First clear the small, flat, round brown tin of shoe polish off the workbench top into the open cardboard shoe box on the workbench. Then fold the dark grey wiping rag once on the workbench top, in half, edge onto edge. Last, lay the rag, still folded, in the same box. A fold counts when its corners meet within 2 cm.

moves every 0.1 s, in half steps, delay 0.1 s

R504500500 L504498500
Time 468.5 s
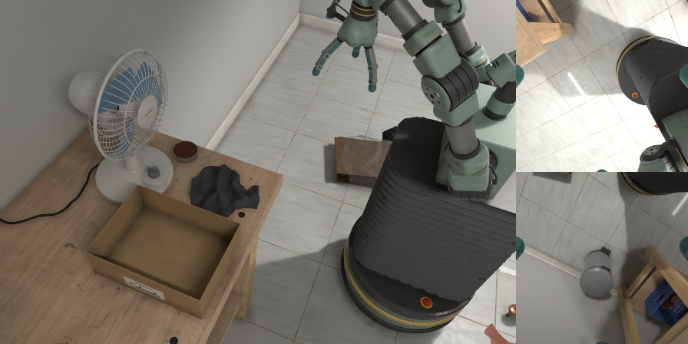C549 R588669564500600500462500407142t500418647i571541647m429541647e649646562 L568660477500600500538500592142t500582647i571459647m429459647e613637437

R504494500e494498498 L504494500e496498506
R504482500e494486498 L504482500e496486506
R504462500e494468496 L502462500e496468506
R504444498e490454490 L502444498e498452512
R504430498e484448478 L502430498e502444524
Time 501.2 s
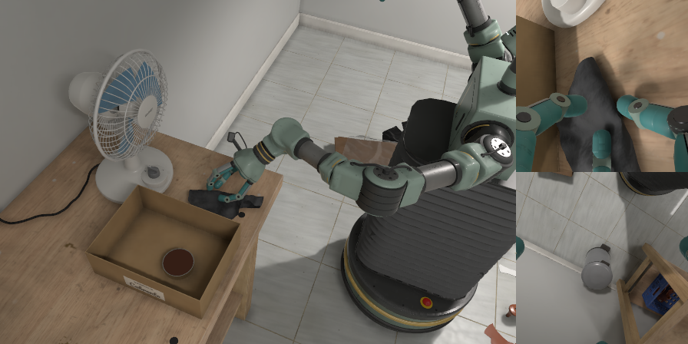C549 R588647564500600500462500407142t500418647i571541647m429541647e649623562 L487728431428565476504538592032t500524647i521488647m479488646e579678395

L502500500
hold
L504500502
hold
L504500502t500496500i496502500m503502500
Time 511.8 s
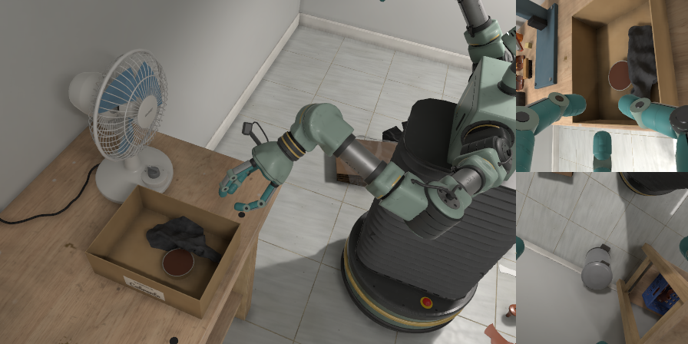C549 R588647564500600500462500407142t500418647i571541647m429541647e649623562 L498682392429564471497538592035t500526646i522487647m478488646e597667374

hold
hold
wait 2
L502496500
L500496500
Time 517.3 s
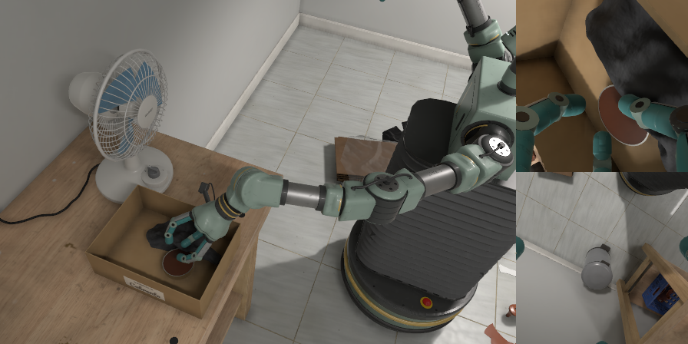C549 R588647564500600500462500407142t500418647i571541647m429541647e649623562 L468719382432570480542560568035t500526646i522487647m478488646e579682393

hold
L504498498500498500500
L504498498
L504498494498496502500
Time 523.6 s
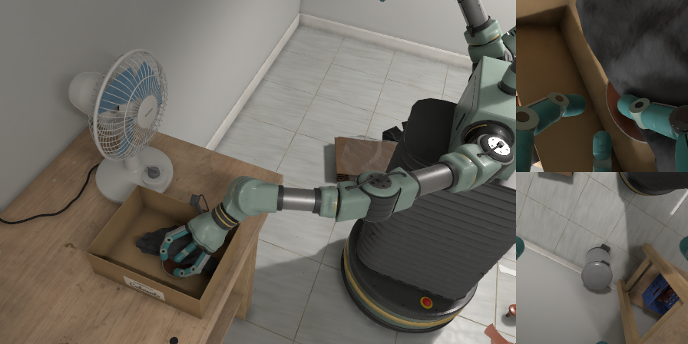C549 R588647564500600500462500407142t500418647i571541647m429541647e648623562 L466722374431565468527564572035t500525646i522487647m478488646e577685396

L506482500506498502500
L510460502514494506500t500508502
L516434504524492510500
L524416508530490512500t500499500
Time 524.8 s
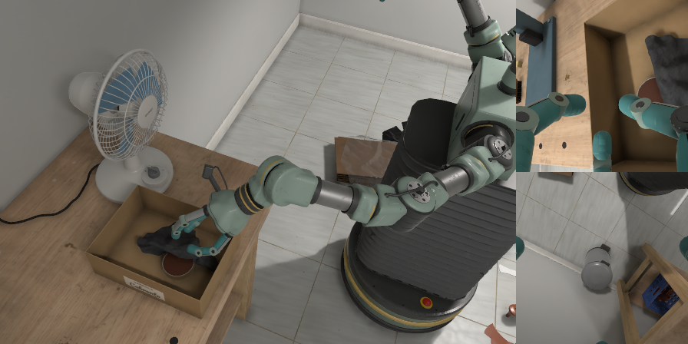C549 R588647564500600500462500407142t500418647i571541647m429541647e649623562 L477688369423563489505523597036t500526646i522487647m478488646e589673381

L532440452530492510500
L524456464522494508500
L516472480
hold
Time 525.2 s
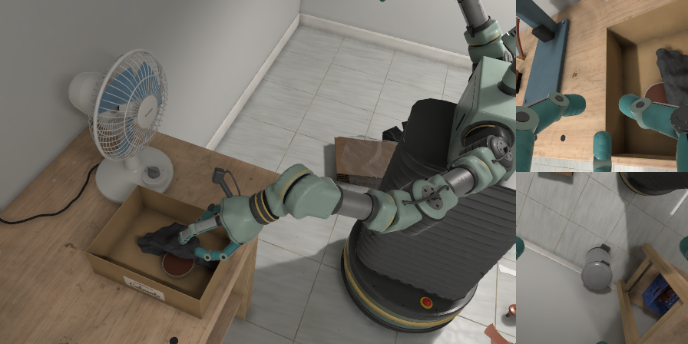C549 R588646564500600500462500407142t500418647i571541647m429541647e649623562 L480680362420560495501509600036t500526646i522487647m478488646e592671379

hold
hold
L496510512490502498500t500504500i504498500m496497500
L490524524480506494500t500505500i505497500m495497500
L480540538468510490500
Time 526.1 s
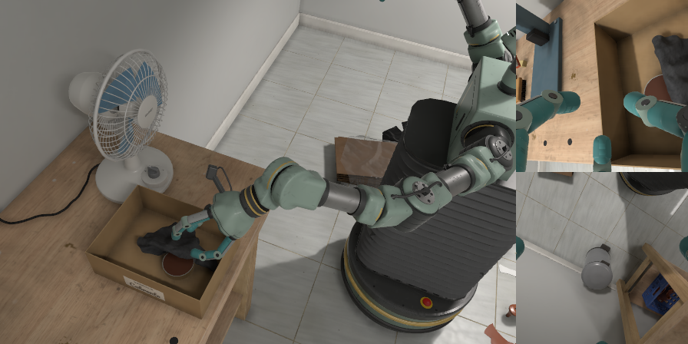C549 R588647564500600500462500407142t500418647i571541647m429541647e649623562 L476688368424563488509529595046t500531646i527485647m473485646e589672382

L476554544458514486500
L480556540464512488500
L480558534470510490500
L482566524482506494500
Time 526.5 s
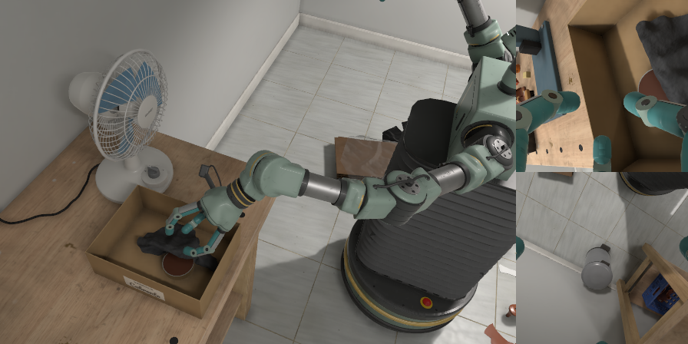C549 R588647564500600500462500407142t500418647i571541647m429541647e649623562 L472697375427565478519550584047t500531646i527484647m473484646e584674388

L484572518490504498500
L488574510
L490568506
L494556504
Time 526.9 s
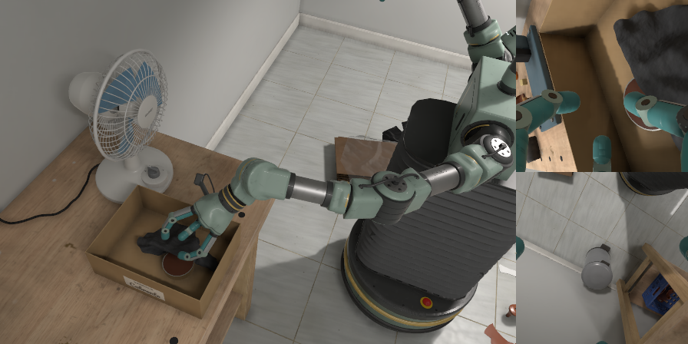C549 R588647564500600500462500407142t500418647i571541647m429541647e649623562 L468710378428565474523557579047t500531646i527484647m473484646e581679390

L498544502
L500536502
L502532500
L502520496
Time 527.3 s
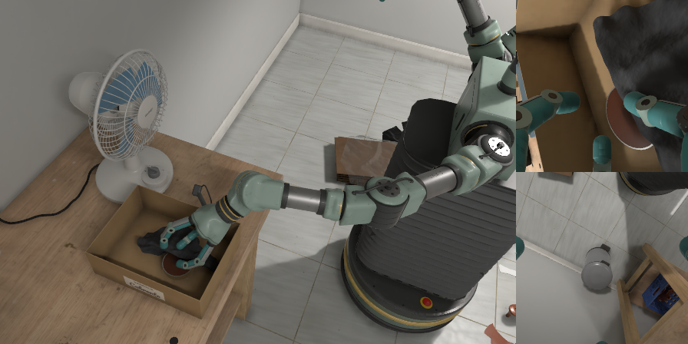C549 R588647564500600500462500407142t500418647i571541647m429541647e649623562 L467719379428565474523557579047t500531646i527484647m473484646e580684391

L500508492
L498502486t500502501
L498500484t500503501
L498500484
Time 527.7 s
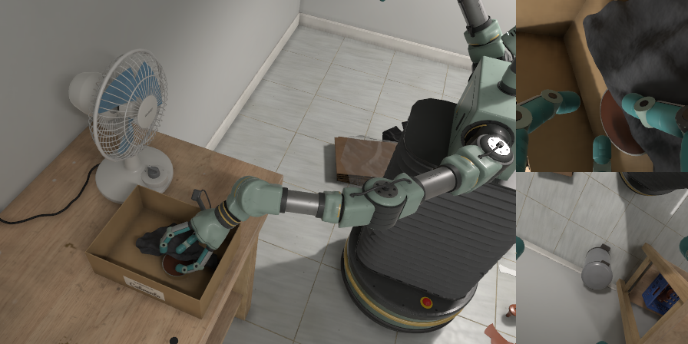C549 R588646564500600500462500407142t500418647i571541647m429541647e649623562 L466722377428564475523556579045t500529646i527484647m473484646e579686392

L498500484t500504502
L500500488t500505502
L502498494
L506480500t500506501
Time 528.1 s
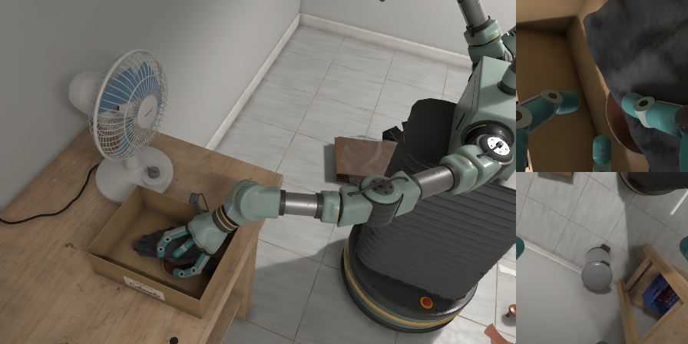C549 R588647564500600500462500407142t500418647i571541647m429541647e649623562 L465722375428564475523556580045t500529646i527484647m473484646e578686394

L506464504502498500500
L506462508510492502500t500505501
L506472514520484504500t500499500
L506488516528476506500t500497500
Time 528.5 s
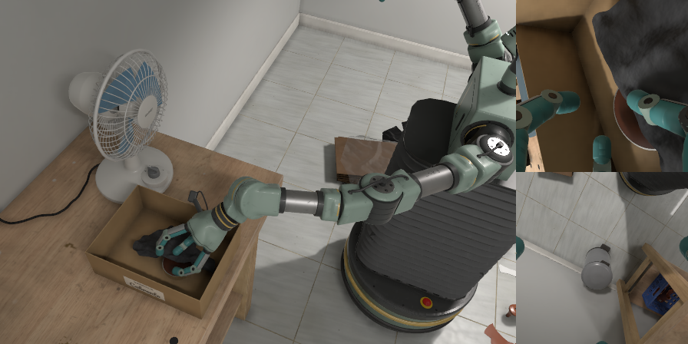C549 R587647564500600500462500407142t500418647i571541647m429541647e649623562 L465718375428565475521554582049t500535647i527484647m473484646e578684395

L506498516530474506500t500497499
L506506514526478506500
L506512510520484504500
L506518508
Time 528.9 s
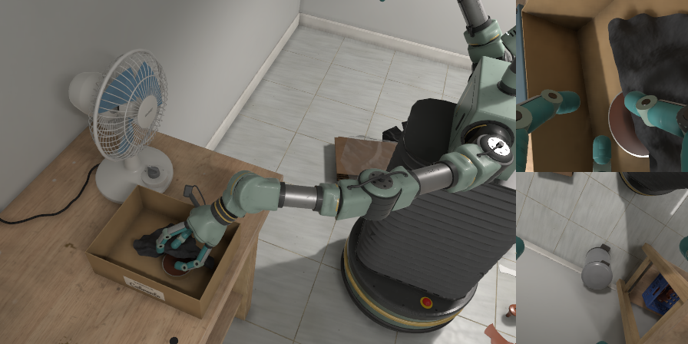C549 R588647564500600500462500407142t500418647i571541647m429541647e649623562 L465718377430567476507540591047t500532646i527484647m473484646e577684396

L506522504
L506518504
hold
hold
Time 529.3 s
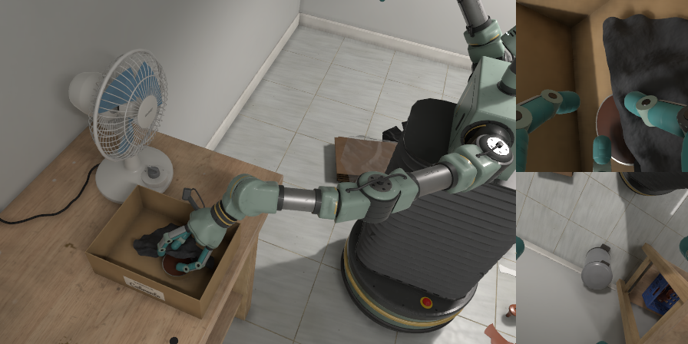C549 R588647564500600500462500407142t500418647i571541647m429541647e649623562 L465722378430567477504537593047t500532646i527484647m473484646e577686396

hold
L506496502
L506502502
L506506502
L506508502
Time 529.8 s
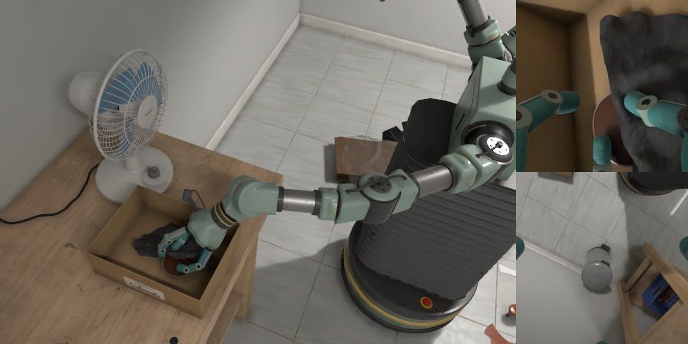C549 R588647564500600500462500407142t500418647i571541647m429541647e649623562 L465723378430567477505537593047t500531646i527484647m473484646e577686396

L506506502500498500500
L504504500t500501501
Lt500502501
hold
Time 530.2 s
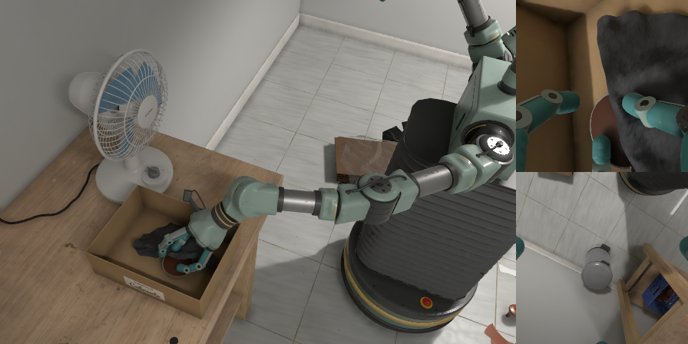C549 R588646564500600500462500407142t500418647i571541647m429541647e649623562 L465723378430567477504536593045t500529646i527484647m473484646e577687396

Lt500498501i496503500m503502500
L506504500t500497501i495503500
L506506500t500497501i495503500m503502501
Lt500496501i495503500m503502501
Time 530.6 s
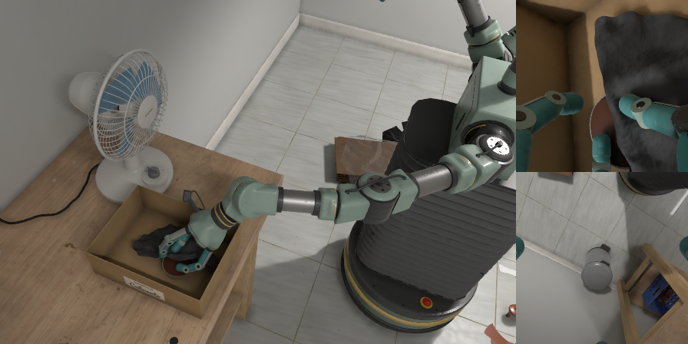C549 R588647564500600500462500407142t500418647i571541647m429541647e649623562 L465724378430567477504536593038t500525646i523487647m476485646e577687396

L508504500t500497501i495503500m503503501
Lt500496501i495503500m504504500
Lt500496501i495503500m504504500
L506504502t500496501i495503500m504504500
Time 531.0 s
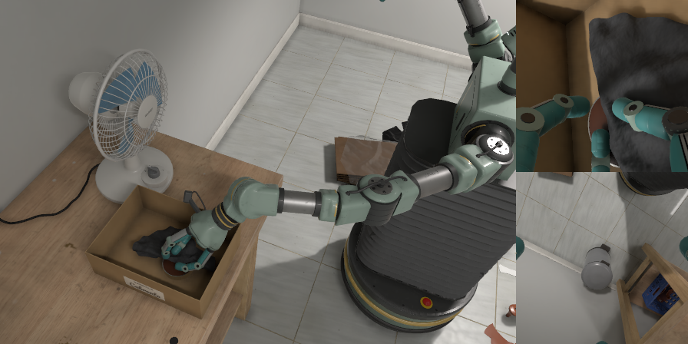C549 R588647564500600500462500407142t500418647i571541647m429541647e649623562 L465724378430567476504536593024t500518646i517490647m482488647e578687395

Lt500496501i495503500m504503500
L508504502t500495500i495503499m504503500
Lt500495500i494503499m504503500
L508502502t500495500i495503500m504503500
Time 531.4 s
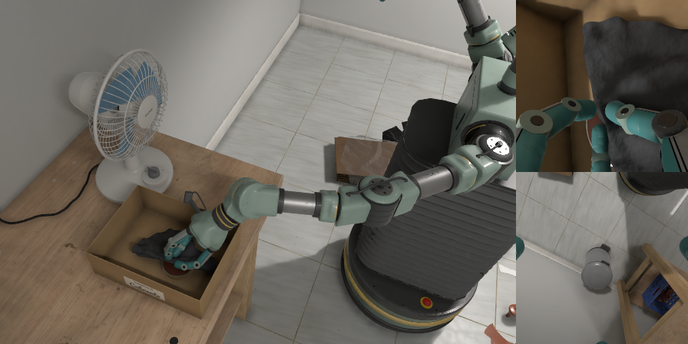C549 R588647564500600500462500407142t500418647i571541647m429541647e649623562 L466725378430567476504537593010t500510646i511494647m487491647e578687394

L506502504t500496501i496502500m504504500
L506504504t500496501i496502500m504504500
L506504502t500496500i495503500m504504500
L508504500t500495500m505504500
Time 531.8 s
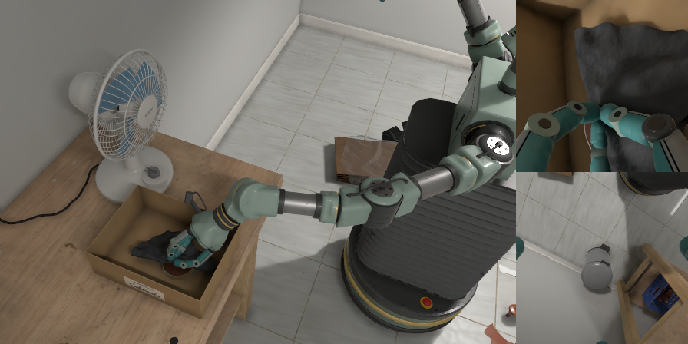C549 R588647564500600500462500407142t500418647i571541647m429541647e649623562 L466725378430567476504537593003t500506647i508495647m490492647e578687394

Lt500494499i494504499m503504499
L506506500t500496499
L506508500t500492496i489507494m510508494
L506506500t500487493i483511489m516512490
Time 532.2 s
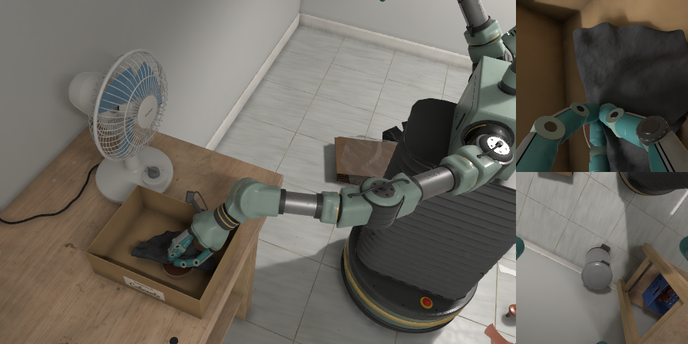C549 R588647564500600500462500407142t500418647i571541647m429541647e648623562 L466725379429567476504537593001t500505648i506494649m491492649e579687393

Lt500484490i479514485m521515486
Lm520515486
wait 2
L508490502500502498500
L508476504
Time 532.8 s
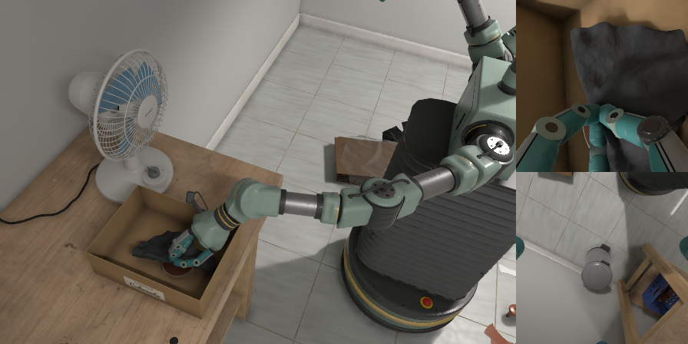C549 R588647564500600500462500407142t500418647i571541647m429541647e648623562 L466725379429567476504537593000t500504647i505495648m492492648e579687392

L510464506500504498500
L510454512
L514450518502508500500
L514444522504512500500
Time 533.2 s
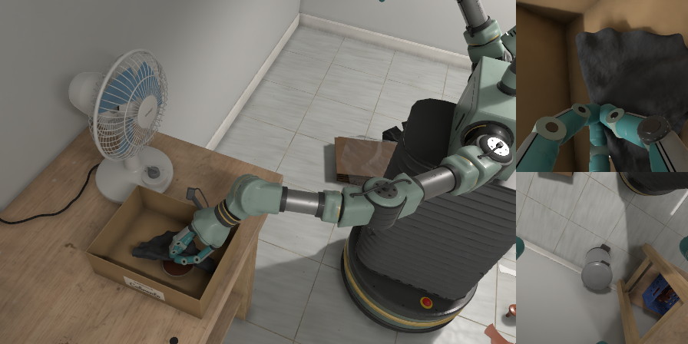C549 R587647564500600500462500407142t500418647i571541647m429541647e649623562 L467721379430568478506537593000t500505648i505495648m492492648e580685392

L516444526508514500500
L516444528508516498500
L516444530510516498500
L516444532510516498500
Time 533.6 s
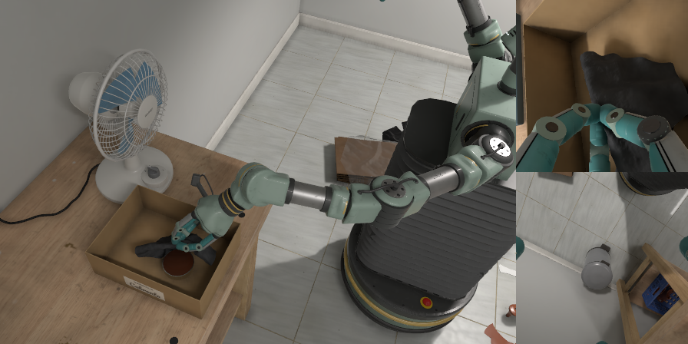C549 R588646564500600500462500407142t500418647i571541647m429541647e649623562 L469712384429569486514533593000t500505648i505495648m492492648e582680389

L516444532510514500500
L516452528508512500500
L512466520
L508482510502506500500
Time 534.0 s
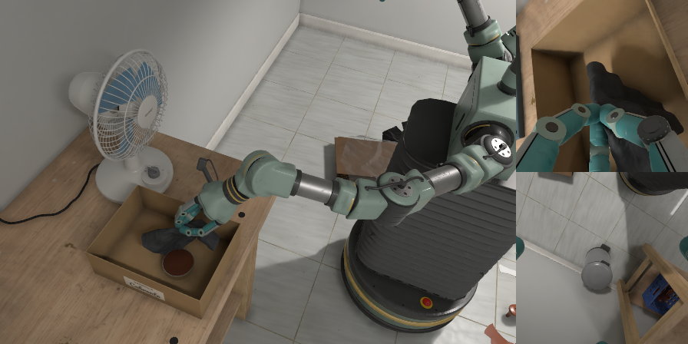C549 R588647564500600500462500407142t500418647i571541647m429541647e649623562 L471703389428570496522528594000t500505648i505495648m492492648e583677388

L504492504
hold
hold
hold
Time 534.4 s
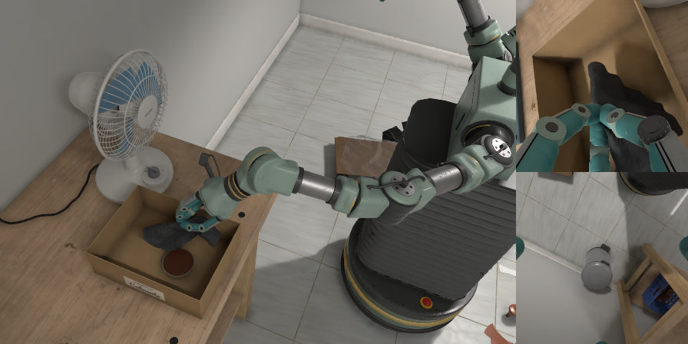C549 R588647564500600500462500407142t500418647i571541647m429541647e649623562 L471702390428570498523527593000t500505648i505495648m492492648e583676389

hold
hold
hold
hold
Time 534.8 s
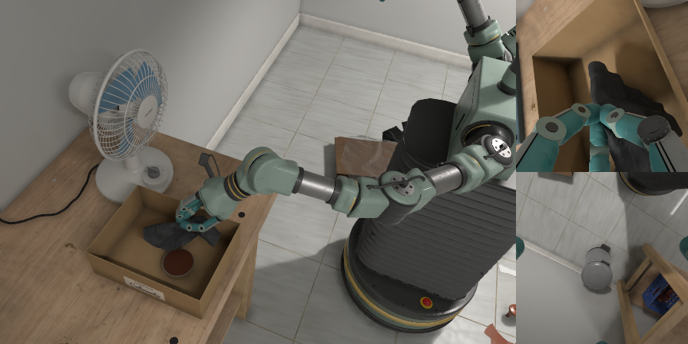C549 R588647564500600500462500407142t500418647i571541647m429541647e649623562 L471702390428570498523527593000t500505648i505495648m492492648e583676389

hold
hold
hold
hold
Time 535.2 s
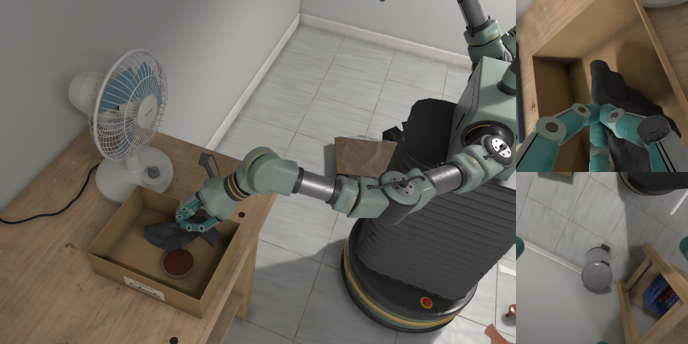C549 R588647564500600500462500407142t500418647i571541647m429541647e649623562 L471702390428570498523527593000t500505648i505495648m492492648e583676389

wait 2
L496504516506496500500
L488514530512494500500
L480522540516492500500
L480528534518492500500
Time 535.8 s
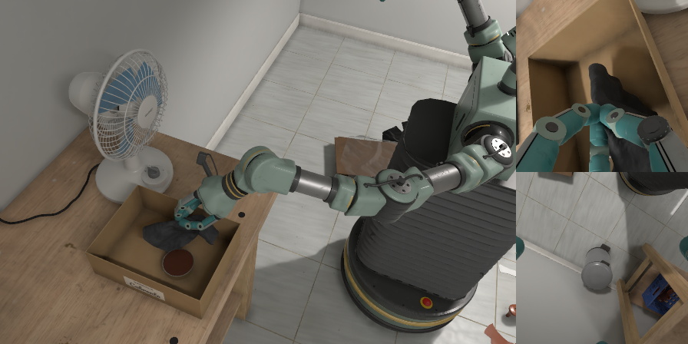C549 R588646564500600500462500407142t500418647i571541647m429541647e649623562 L470704393428570499521523595000t500505648i505495648m492492648e582677390

L486530520516492500500
L492532500512490498500
L498528482506490498500
L500526472500488498500
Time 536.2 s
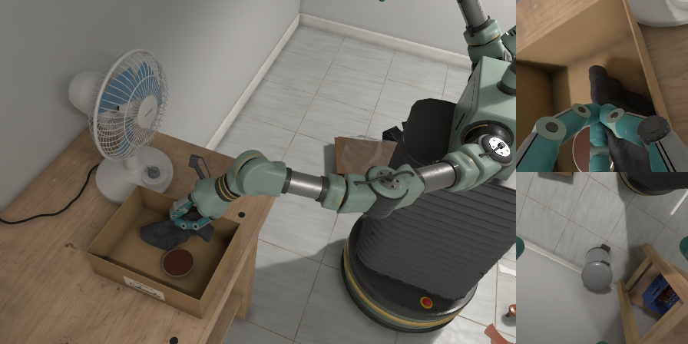C549 R588647564500600500462500407142t500418647i571541647m429541647e649623562 L466710395429571501516514598000t500505648i505495648m492492648e578680396

L500520468494486498500
L500518468490482500500
L502516464486480502500
L504516462484478502500
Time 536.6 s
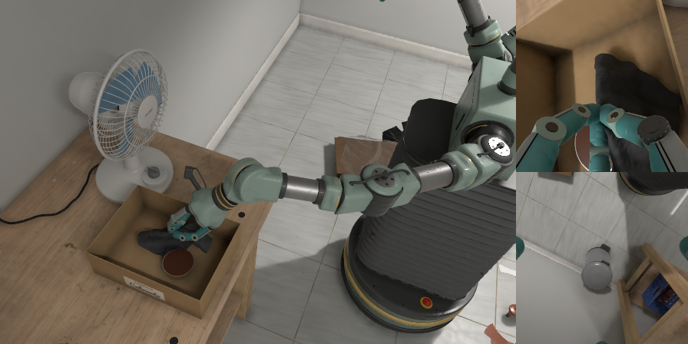C549 R588646564500600500462500407142t500418647i571541647m429541647e649623562 L465714389430571493508517598000t500505648i505495648m492492648e577681398

L504516460484478504500
L502516464484480504500
L502518466482480504500
L504520466482480504500
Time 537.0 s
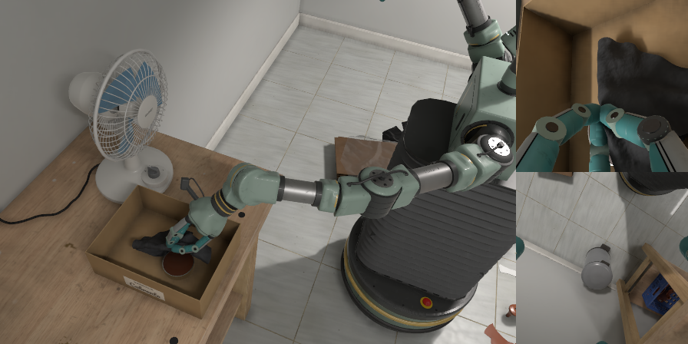C549 R588646564500600500462500407142t500418647i571541647m429541647e649623562 L465717382430568478495526596000t500505648i505495648m492492648e577683397

L504520468482480506500
L504520470484482506500
L504518472484484504500
L504516476486486504500
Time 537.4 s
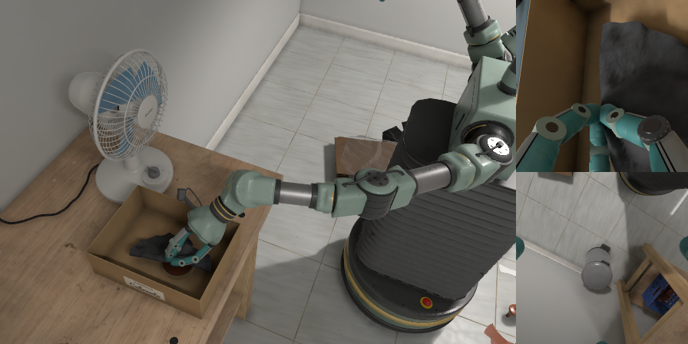C549 R588647564500600500462500407142t500418647i571541647m429541647e649623562 L465721376432564464484536592000t500505648i505496648m492492648e576685398

hold
hold
L506496500
hold
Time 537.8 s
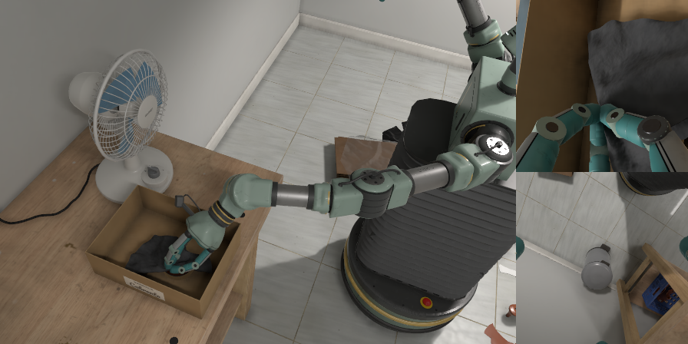C549 R588647564500600500462500407142t500418647i571541647m429541647e649623562 L465723373433561457479540589000t500505648i505496648m492492648e575687400

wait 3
L506494502t500489493i486510489m515511490
L506492502t500502497i499502495m503505495
Lt500511499i510496498m493499498
L506492502t500514499i512493499m491497499
L506492502t500514500i512493501m490495500
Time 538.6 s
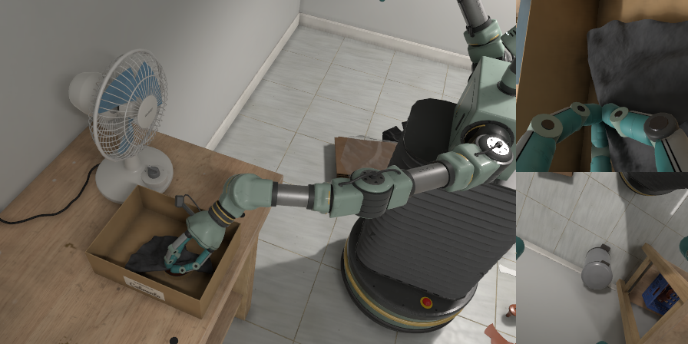C549 R588647564500600500462500407142t500418647i571541647m429541647e649623562 L465723373433561457479540589007t500511646i509495645m489494646e575687400

L506492502t500507500i506496501m495497501
L506486504t500502501
L512466508500500502500
L520438512t500499500
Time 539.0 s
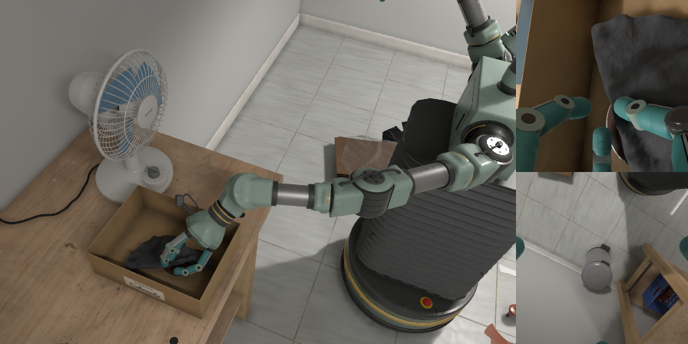C549 R588647564500600500462500407142t500418647i571541647m429541647e649623562 L465722373433561457479540589025t500521646i517490646m482490647e575686400

L530408516500502504500
L538388522500502506500t500504500i504498500m497498500
L546386534498502508500t500505500i505497500m495497500
L556392546498502508500
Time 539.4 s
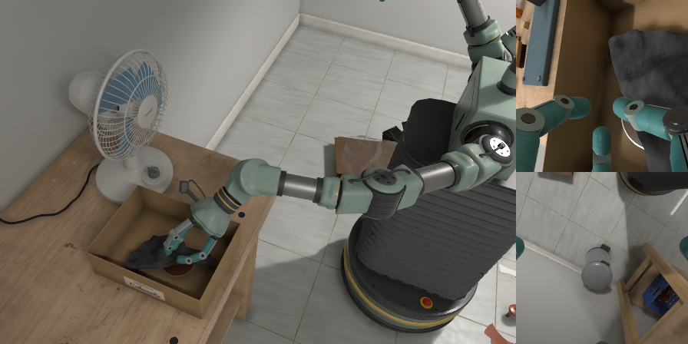C549 R588646564500600500462500407142t500418647i571541647m429541647e649623562 L469707376431559458479539589028t500522647i519489647m481489647e581677392

L566410562498502506500t500502500
L573424573500502506500i501500500
L579442581500502506500
L579452583500502506500
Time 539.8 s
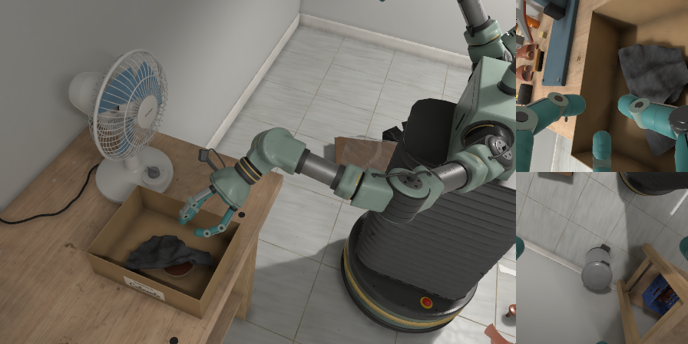C549 R588647564500600500462500407142t500418647i571541647m429541647e649623562 L478693384428556458478539589036t500525647i522487647m478487647e586671386

L571464573500502504500
L556472560500502502500
L536482536
L518490518
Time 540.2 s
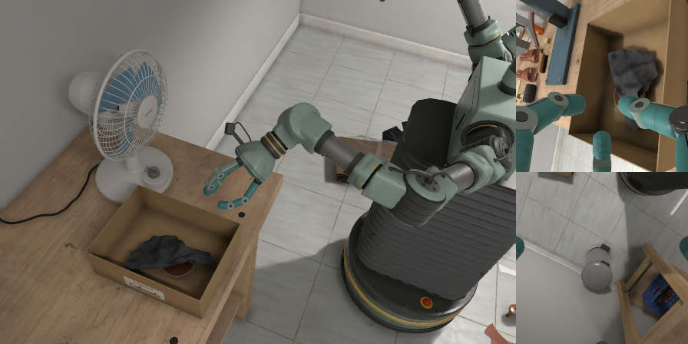C549 R588647564500600500462500407142t500418647i571541647m429541647e649623562 L490686398426553459479539590036t500525647i522487647m477487647e591666382

L506496506500500500500
hold
hold
hold
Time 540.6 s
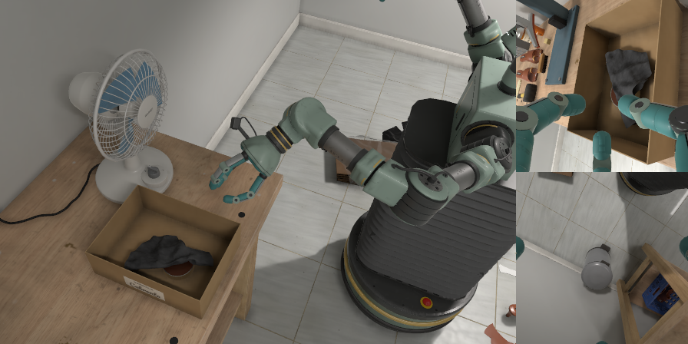C549 R588647564500600500462500407142t500418647i571541647m429541647e649623562 L491686399426553459479539590036t500525647i522487647m477487647e591666382

hold
hold
L502496502
hold
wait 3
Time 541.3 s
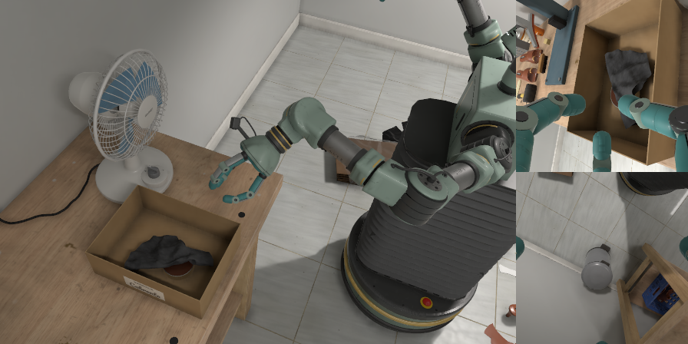C549 R588647564500600500462500407142t500418647i571541647m429541647e649623562 L491686399426553459479539590036t500525647i522487647m477487647e591666382

hold
hold
hold
hold
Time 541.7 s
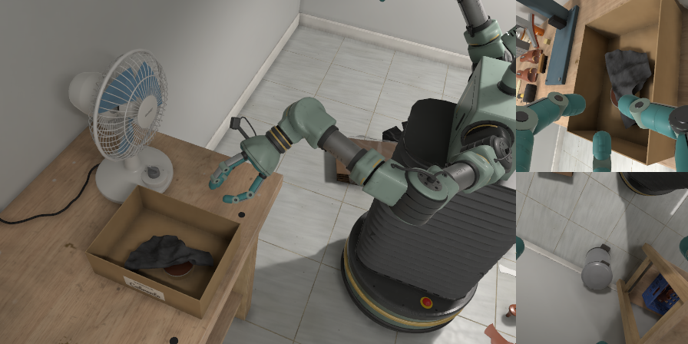C549 R588647564500600500462500407142t500418647i571541647m429541647e649623562 L491686399426553459479539590036t500525647i522487647m477487647e591666382

hold
hold
hold
hold
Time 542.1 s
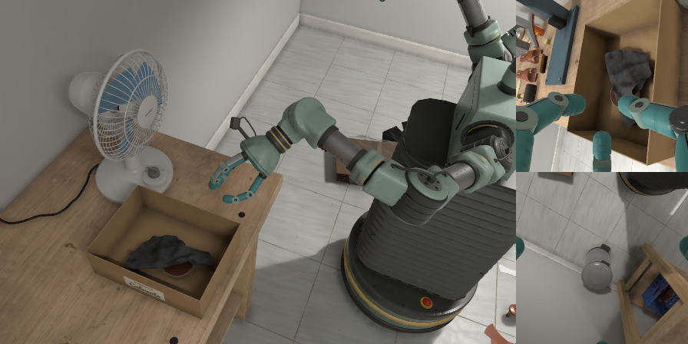C549 R588647564500600500462500407142t500418647i571541647m429541647e649623562 L491686399426553459479539590036t500525647i522487647m477487647e591666382

done
